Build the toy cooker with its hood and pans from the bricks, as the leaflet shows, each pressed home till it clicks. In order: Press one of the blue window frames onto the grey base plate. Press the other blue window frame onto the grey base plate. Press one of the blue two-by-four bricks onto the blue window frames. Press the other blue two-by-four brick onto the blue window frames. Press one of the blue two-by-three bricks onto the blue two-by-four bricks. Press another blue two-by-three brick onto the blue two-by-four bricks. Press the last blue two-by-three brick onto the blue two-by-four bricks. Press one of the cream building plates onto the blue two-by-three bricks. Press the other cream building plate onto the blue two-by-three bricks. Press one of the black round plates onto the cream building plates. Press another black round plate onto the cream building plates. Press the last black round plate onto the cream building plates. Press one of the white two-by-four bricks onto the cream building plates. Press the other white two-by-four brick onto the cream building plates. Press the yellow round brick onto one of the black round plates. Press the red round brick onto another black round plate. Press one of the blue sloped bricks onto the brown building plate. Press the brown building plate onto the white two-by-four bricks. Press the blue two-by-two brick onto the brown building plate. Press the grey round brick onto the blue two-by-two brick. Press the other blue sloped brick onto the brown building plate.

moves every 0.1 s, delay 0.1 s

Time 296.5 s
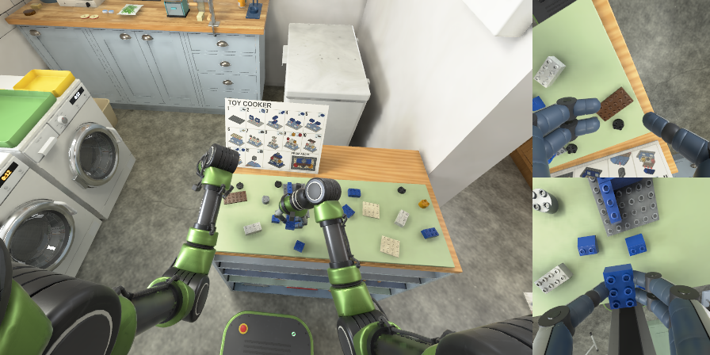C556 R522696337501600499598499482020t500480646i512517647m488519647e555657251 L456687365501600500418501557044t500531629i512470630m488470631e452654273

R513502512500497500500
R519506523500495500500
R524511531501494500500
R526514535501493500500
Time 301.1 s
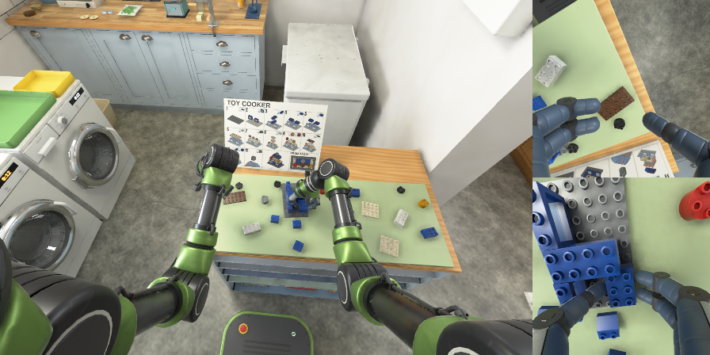C556 R537713363502600500600498498035t500474646i512525646m488525647e555650276 L455687365501600500418501557044t500531629i512470630m488470631e451654273

R499477498t500497499i500503500m500503499
R499475498t500488499i500512500m500512499
R499478498t500481500i500519500m500520500
R494485499500498500500t500479500i500521500m500521500
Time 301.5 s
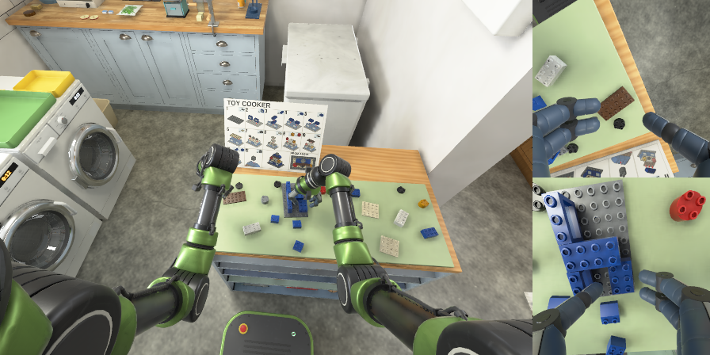C556 R537706362502600501600498498055t500463646i512535647m488536647e555650275 L455687365501600500418501557044t500531629i512470630m488470631e451654273

R489492499499497501500
R484497499499496501500
R484501499499495501500
R489512500500496501500
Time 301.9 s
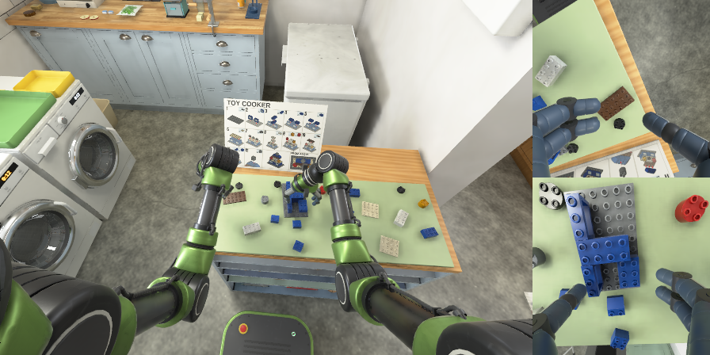C556 R533704362501600500600499501083t500449645i512549647m488549647e554650276 L455687365501600500418501557044t500531629i512470630m488470631e451654273

R495522500
R498527500
R499525500
R499516500
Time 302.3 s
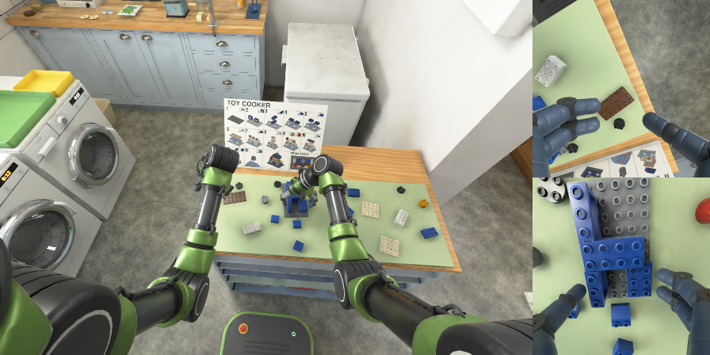C556 R531711363501600500600499504083t500449645i512550647m488549647e554649277 L455687365501600500418501557044t500531629i512470630m488470631e451654273

hold
R500502499
hold
hold
hold
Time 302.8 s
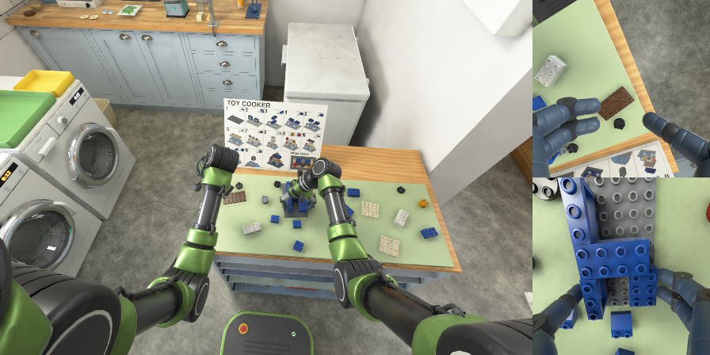C556 R531714363501600500600499504083t500449645i512550647m488549647e553649278 L455687365501600500418501557044t500531629i512470630m488470631e451654273

R498500498500499500500
R496500497500498500500
R495500495500497500500
R494499495500496500500
R495499495500496500500
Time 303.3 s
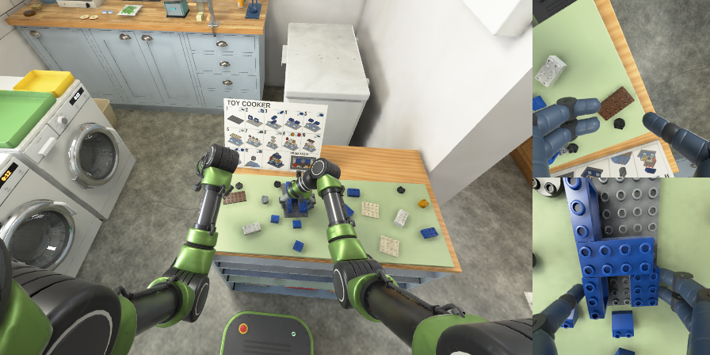C556 R530714362501600500600499506084t500449645i512550647m488550647e553649277 L455687365501600500418501557044t500531629i512470630m488470631e451654273

R495499496501496500500
hold
hold
hold
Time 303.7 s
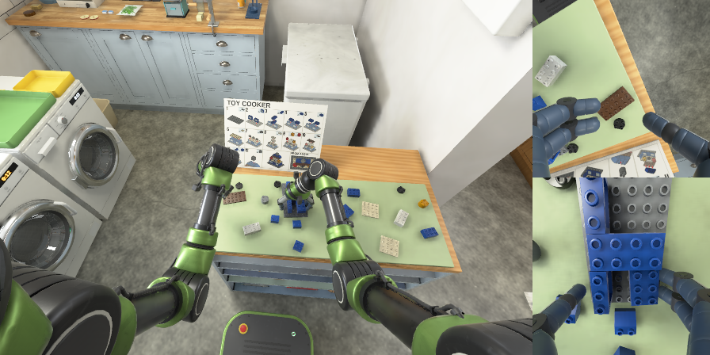C556 R528714361501600501599499510084t500449645i512550647m488550647e553649277 L455687365501600500418501557044t500531629i512470630m488470631e451654273

hold
R500499500500502500500
R499499501499504500500
R498499502500505500500
R497499502500505500500
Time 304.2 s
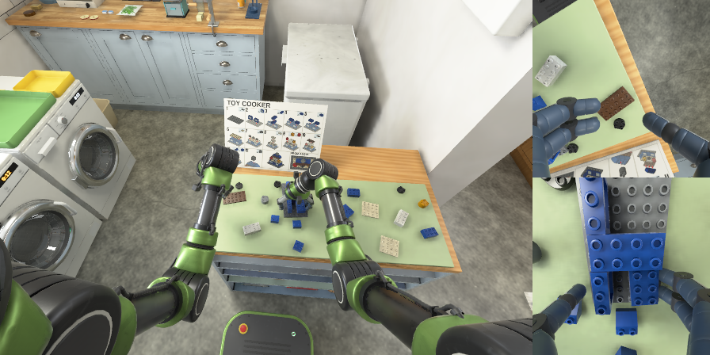C556 R528714362501600500600499508084t500449645i512550647m488550647e553649277 L455687365501600500418501557044t500531629i512470630m488470631e451654273

R498499501
hold
hold
hold
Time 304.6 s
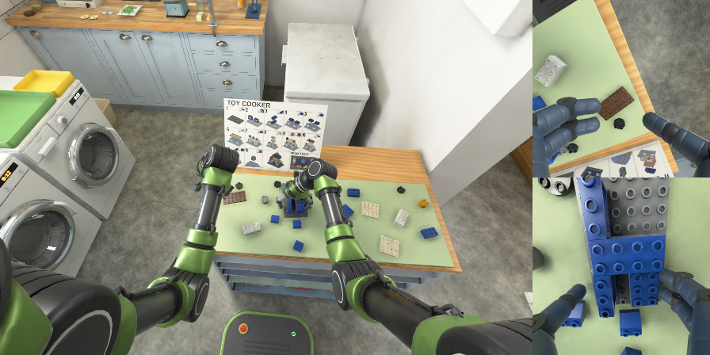C556 R527714362501600500600499504084t500449645i512550647m488550647e552649277 L455687365501600500418501557044t500531629i512470630m488470631e451654273

hold
R499500500
R497500500499501499500
hold
R498499500
hold
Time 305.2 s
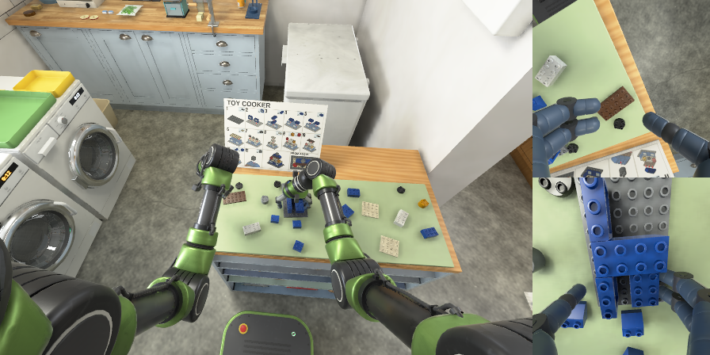C556 R526714363501600499600499503084t500449645i512550647m488550647e552649278 L455687365501600500418501557044t500531629i512470630m488470631e451654273

hold
hold
R502493499
R503486500
R503474499
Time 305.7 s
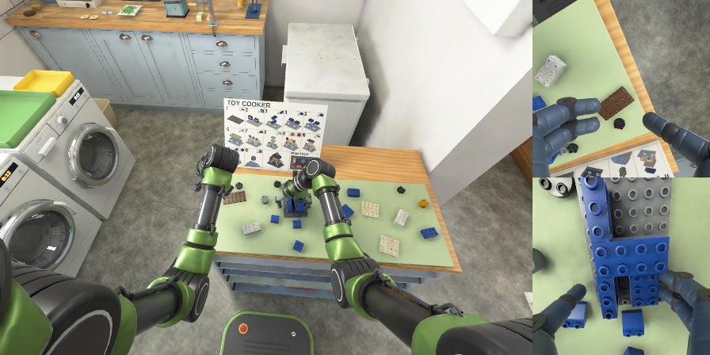C556 R526714363502600499600498503084t500449645i512550647m488550647e552649278 L455687365501600500418501557044t500531629i512470630m488470631e451654273

R503467499t500504500i500496500m500496500
R507473498501500500500t500505500i500495500m500495500
R512484498t500505500i500495500m500495500
R517495497t500505500i500495500m500495500
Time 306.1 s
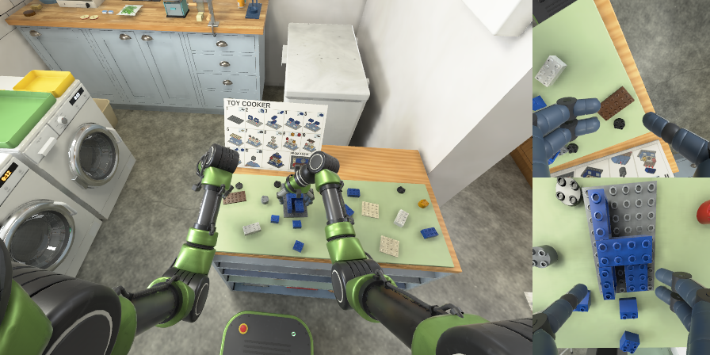C556 R528705363501600500600499503078t500452645i512547647m488547647e552649277 L455687365501600500418501557044t500531629i512470630m488470631e451654273

R518499498500501501500t500505500i500495500m500495500
R514503498t500505500i500495500m500495500
R507505499t500505500i500495500m500495500
R503507499t500505500i500495500m500495500
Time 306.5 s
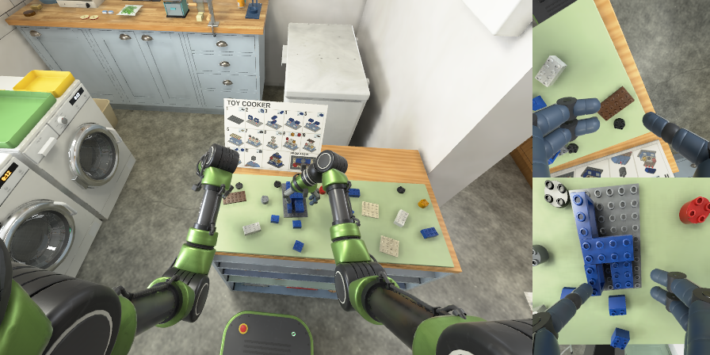C556 R533704362501600500600499503067t500458645i512542647m488542647e554650276 L455687365501600500418501557044t500531629i512470630m488470631e451654273

R501508500t500505500i500495500m500495500
R500510500t500505500i500495500m500495500
R500512500t500505500i500495500m500495500
R501512499t500505500i500495500m500495500
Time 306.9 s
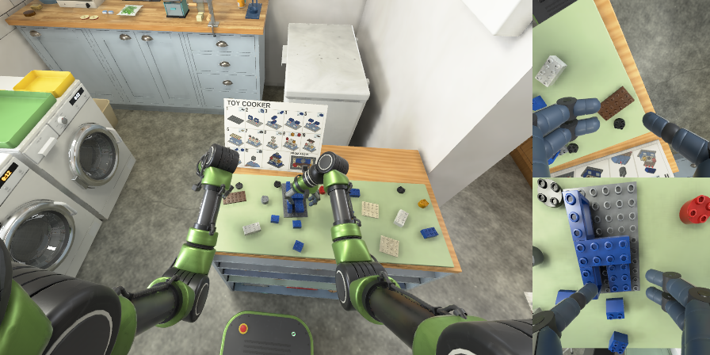C556 R534706363500600500600500503055t500464645i512536647m488536647e555650277 L455687365501600500418501557044t500531629i512470630m488470631e451654273

R502512499t500504501i500495500m500495500
Rt500503501i500495500m500495500
R500503500t500504501i500495500m500495500
R500501499t500505500i500495500m500495500
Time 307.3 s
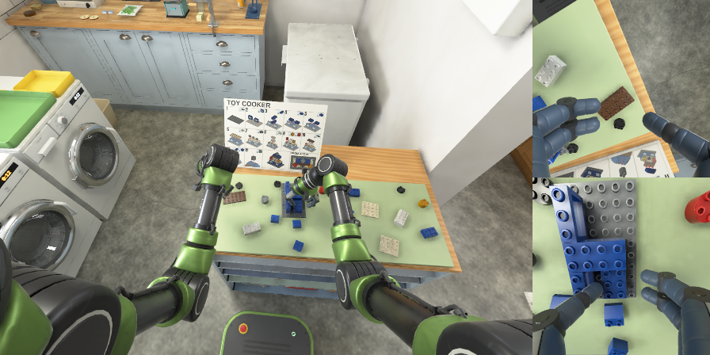C556 R534709363500600500600500503042t500470645i512530647m488530647e554649277 L455687365501600500418501557044t500531629i512470630m488470631e451654273

R500501498t500505500i500495500m500495500
Rt500505500i500495500m500495500
Rt500505500i500495500m500495500
Rt500505500i500495500m500495500
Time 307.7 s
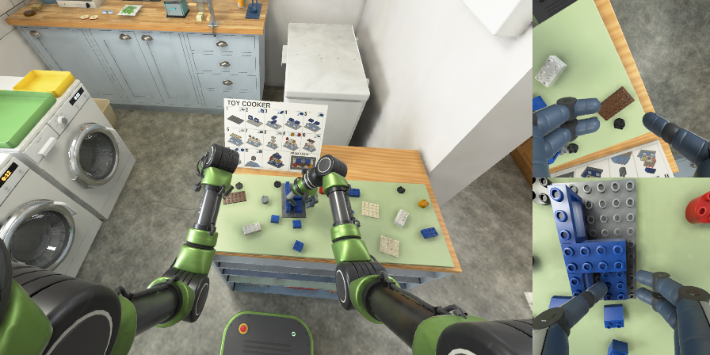C556 R534710363501600500600499502032t500475646i512525647m488524647e555650277 L455687365501600500418501557044t500531629i512470630m488470631e451654273

Rt500505500i500495500m500495500
Rt500505500i500495500m500495500
Rt500505500i500495500m500495500
Rt500505500i500495500m500495500
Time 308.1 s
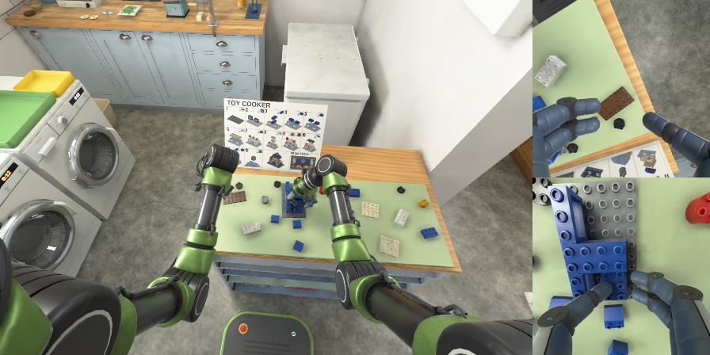C556 R534710363501600500600500502020t500481646i512518647m488518647e554649277 L455687365501600500418501557044t500531629i512470630m488470631e451654273

Rt500505500i500495500m500495500
Rt500506500i500495500m500495500
Rt500503500i500498500m500498500
Rt500506498i500496499m500496499
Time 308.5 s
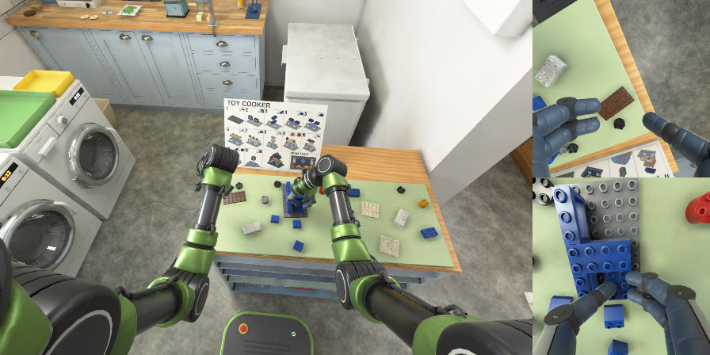C556 R534710363501600500600499502009t500487646i512513647m488512647e555650277 L455687365501600500418501557044t500531629i512470630m488470631e451654273

Rt500511495i500491497m500491497
Rt500514494i500490496m500490496
R500499498t500512495
R499497499t500494503i500502502m500503502
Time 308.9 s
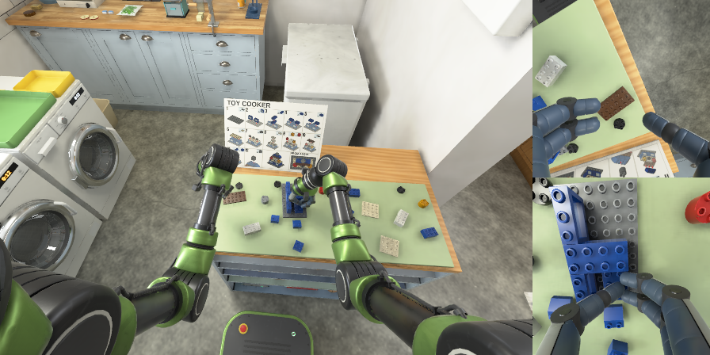C556 R534710363501600500600499502000t500498641i512505644m488504644e554650277 L455687365501600500418501557044t500531629i512470630m488470631e451654273

R499497499i500505503
R499500499t500492504
R500504499
R500507499
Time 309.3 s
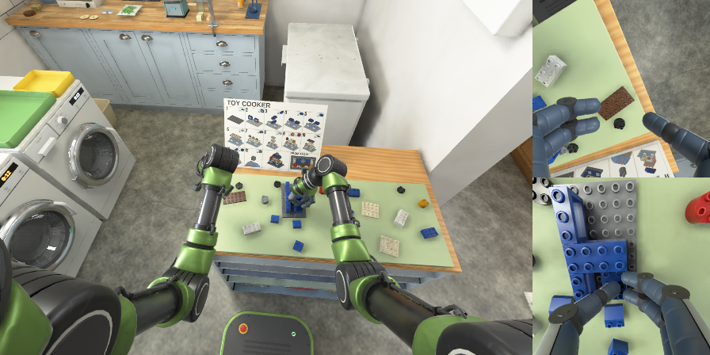C556 R534710363501600500600499502002t500490645i512509647m488509647e554650277 L455687365501600500418501557044t500531629i512470630m488470631e451654273

R501509499
R501511499
R500511498
R500510498
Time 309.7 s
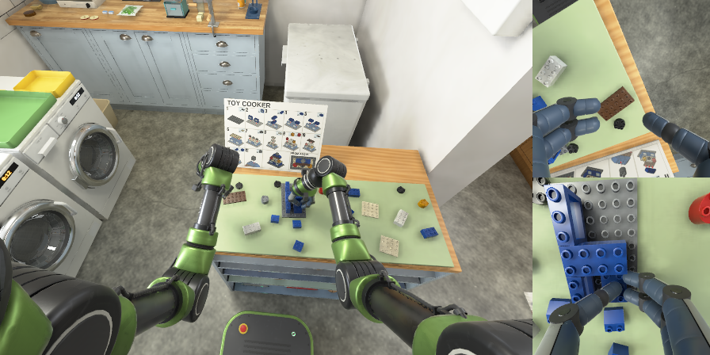C556 R534712363500600500600500502001t500492644i512511647m488510647e555649278 L455687365501600500418501557044t500531629i512470630m488470631e451654273

hold
R501507498t500495502i500498499
R501503498t500495503
R501497498t500494503
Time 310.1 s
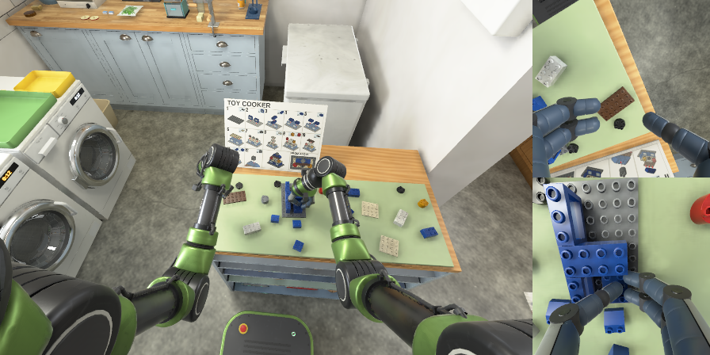C556 R534712364500600500600500502000t500493644i512510647m488510647e555649278 L455687365501600500418501557044t500531629i512470630m488470631e451654274

R501489498t500493503i500498499
R500485498t500493503i500499500
R500487498t500498501
Rt500502499
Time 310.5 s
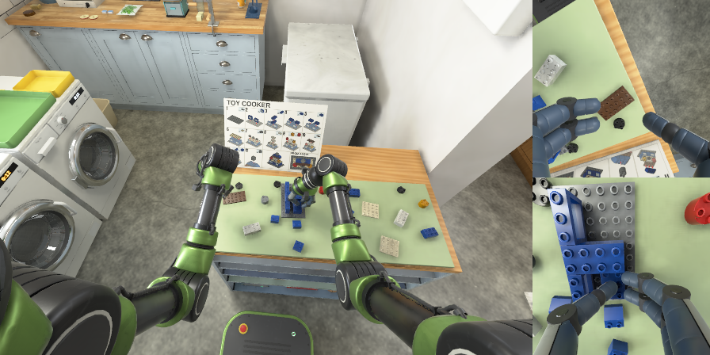C556 R534708363501600500600499502006t500486647i512509646m488510647e554650276 L455687365501600500418501557044t500531629i512470630m488470631e451654273

R500497498
hold
Rt500501500i500501500
R500499499t500501500
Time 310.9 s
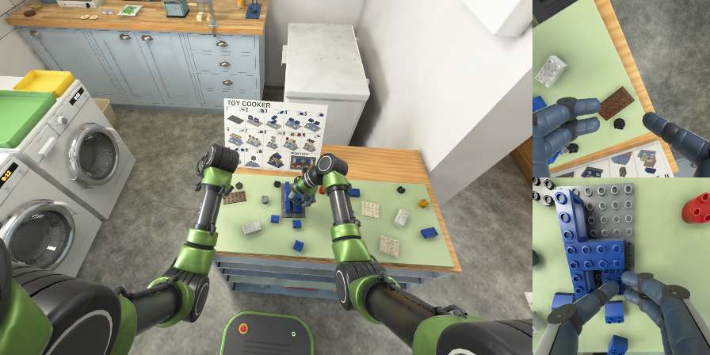C556 R534708363501600500600499502004t500489646i512509647m488510647e554650277 L455687365501600500418501557044t500531629i512470630m488470631e451654273

R495493498
R489485497501501500500
R470483497501503500500
R452487496500504500500
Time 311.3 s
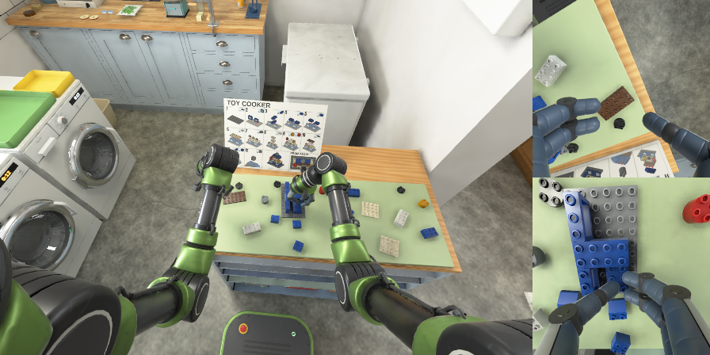C556 R530704362501600500600499501003t500489646i512510647m488510647e553650276 L455687365501600500418501557044t500531629i512470630m488470631e451654273

R454493497500504500500
R471497498
hold
hold
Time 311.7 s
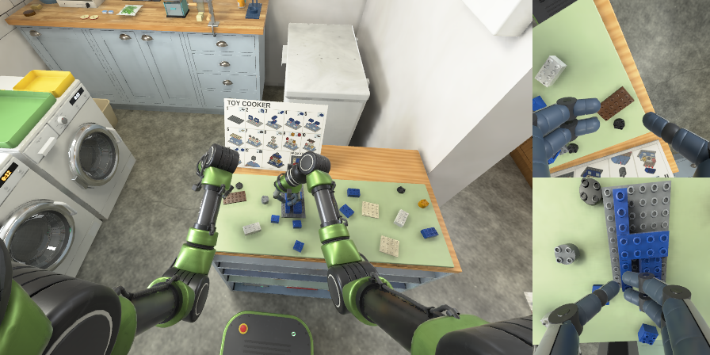C556 R519703362501600500600499498003t500489646i512510647m488510647e550650276 L455687365501600500418501557044t500531629i512470630m488470631e452654273

hold
hold
R500499499
hold
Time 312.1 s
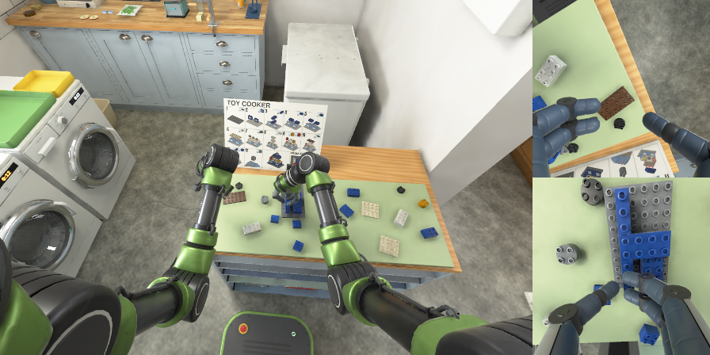C556 R519703362501600500600499498003t500489646i512510647m488510647e550650276 L455687365501600500418501557044t500531629i512470630m488470631e451654273

R500503500
R501507501
R502510500
R502510500
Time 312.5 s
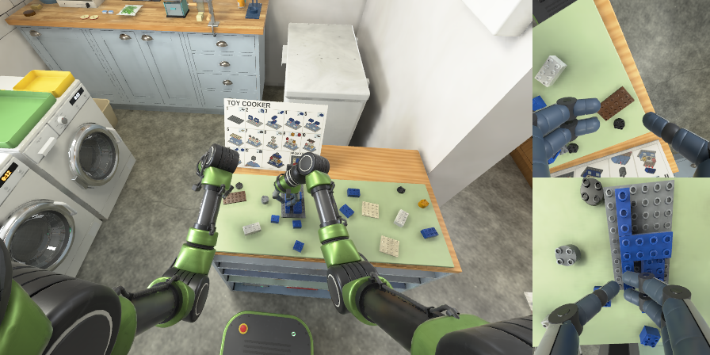C556 R519705362501600500600499498003t500489646i512510647m488510647e550650276 L455687365501600500418501557044t500531629i512470630m488470631e451654273

R500508499
R499508499
hold
hold
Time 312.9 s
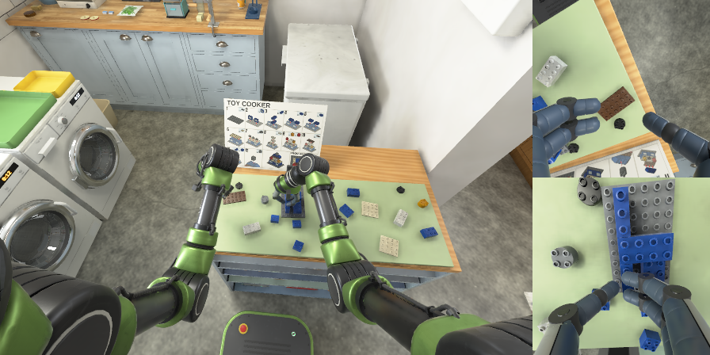C556 R519706363501600501600499498003t500489646i512509646m488509646e550650277 L455687365501600500418501557044t500531629i512470630m488470631e451654274

R498505499499500501500
R498501499m500502502
R501494500i500501502
R505487501
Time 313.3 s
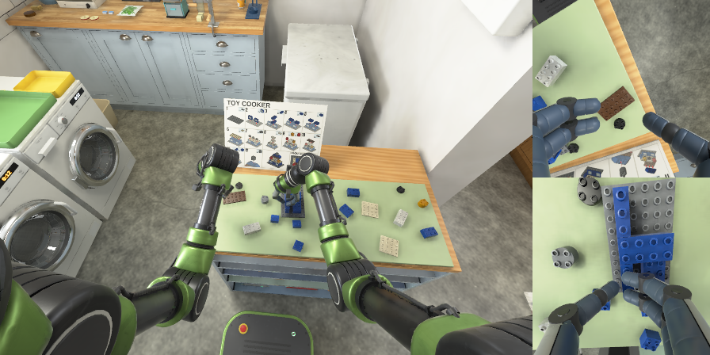C556 R519705363500600500600500498003t500489646i512510646m488509647e550649277 L455687365501600500418501557044t500531629i512470630m488470631e451654273

R516480507
R528478512i500499500
R528482512i500499499m500499499
hold
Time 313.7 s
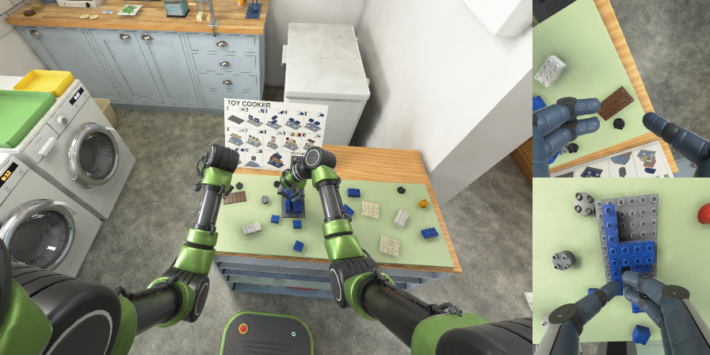C556 R525700365500600500600500498004t500489646i512510647m488510647e551649278 L455687365501600500418501557044t500531629i512470630m488470631e451654273

hold
hold
hold
R500499499
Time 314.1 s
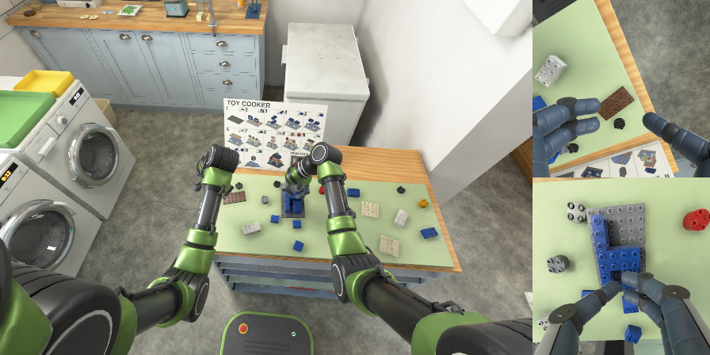C556 R527698367500600500600500498003t500489646i512509647m488509646e552648280 L455687365501600500418501557044t500531629i512470630m488470631e451654273

R502499500500501500500
R507500501500505500500
R514501503500510500500
R522500504500516500500
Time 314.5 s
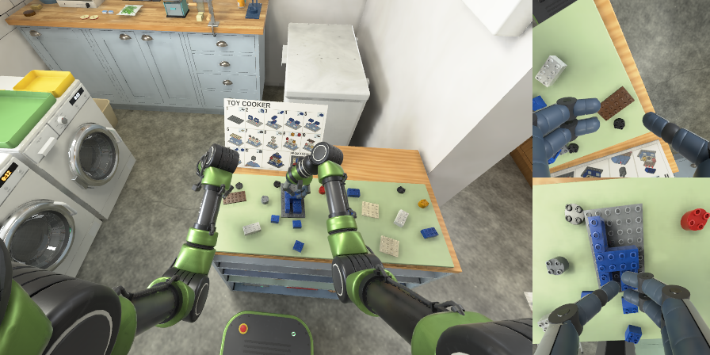C556 R529698367500600500600500493003t500489646i512509647m488509646e553648280 L455687365501600500418501557044t500531629i512470630m488470631e451654273

R528500504500520500500t500494500i500507500m500507500
R531501504501522500500t500485500i500515500m500515500
R532502505501523500500t500482500i500519500m500518500
R532502505501523499500i500514500m500514500
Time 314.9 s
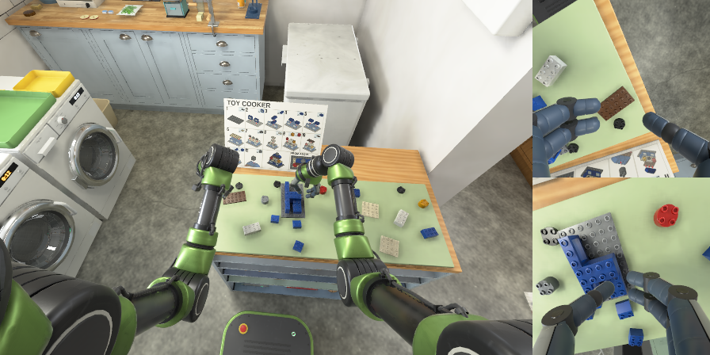C556 R538699369500600500596500473021t500480646i512518647m488518646e555649278 L455687365501600500418501557044t500531629i512470630m488470631e451654273

R532502505500523499500
R533501505500523500500
R533501505500524500500
R533501505500524500500
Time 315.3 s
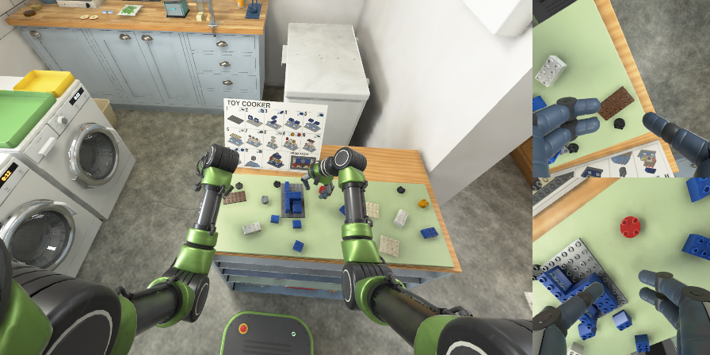C556 R550700371500600500583500445042t500470646i512529647m488529646e559650276 L455687365501600500418501557044t500531629i512470630m488470631e451654273

R533501505500523499500
R533502505500523500500
R533503505501523499500
R533504505501524500500
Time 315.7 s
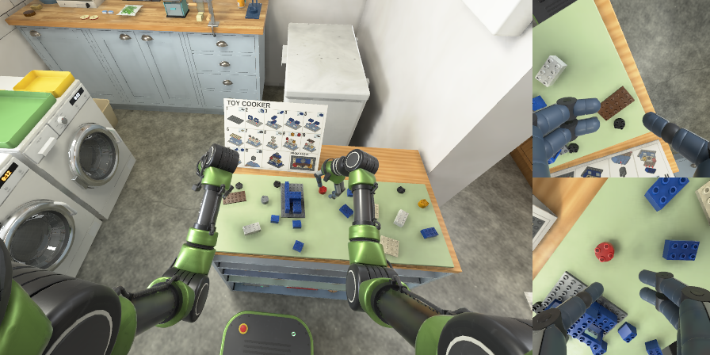C556 R561701373500600499565500424042t500470646i512529647m488529646e561650275 L455687365501600500418501557044t500531629i512470630m488470631e451654273

R532504505501523499500
R531504506500523500500
R529504506500523499500
R529505506500524500500
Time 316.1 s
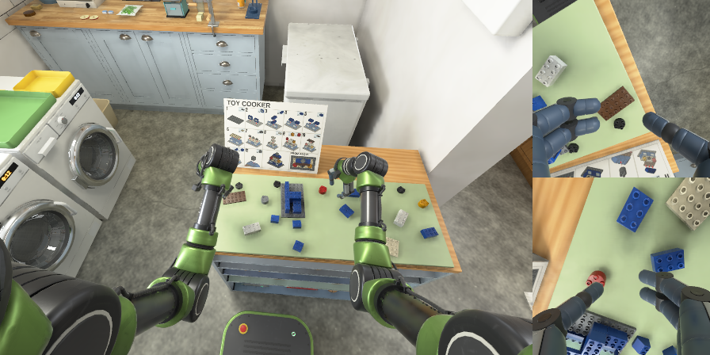C556 R572702376499600499542500409042t500470646i512529647m488529646e563650275 L455687365501600500418501557044t500531629i512470630m488470631e451654273

R530506505500524499500
R532507505501523500500
R532510505501523499500
R532514504500523499500
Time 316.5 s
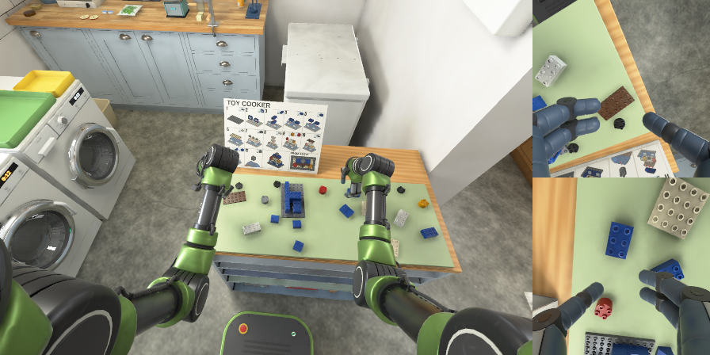C556 R582705378499600500516500401042t500470646i512529647m488529646e565649276 L455687365501600500418501557044t500531629i512470630m488470631e451654273

R530517503500522499500
R525517503500518500500
R518514502500514500500
R510508500
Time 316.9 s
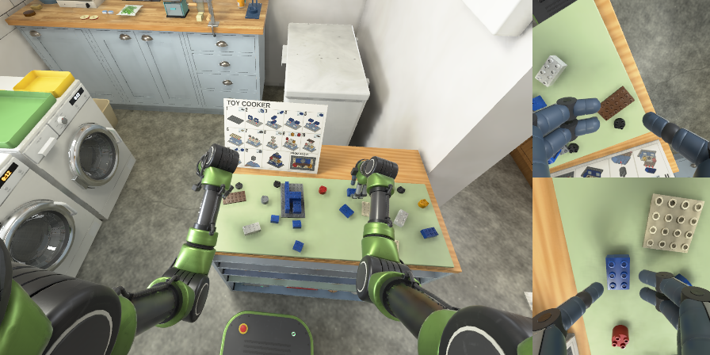C556 R591711379499600499494499400042t500470646i512529647m488529646e567648279 L455687365501600500418501557044t500531629i512470630m488470631e451654273

R504503499
hold
hold
R498506501501500499500
R496513502
